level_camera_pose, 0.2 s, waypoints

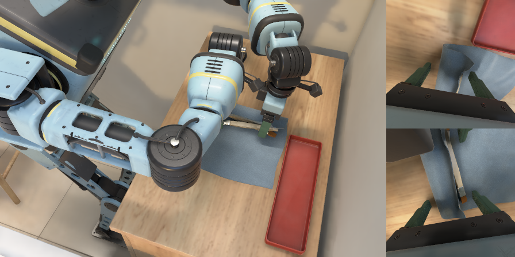R 81 745 636, 6 100 -2, -35 0 -94, 99. L 191 745 602, -8 100 3, -35 0 -94, 91. Base. Camera 771, -1 79 61, 100 1 0
R520686409506600498465500406099 L548686401492600503465500406091 B500500500

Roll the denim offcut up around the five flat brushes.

R521688409 L547688401492600503465500406101
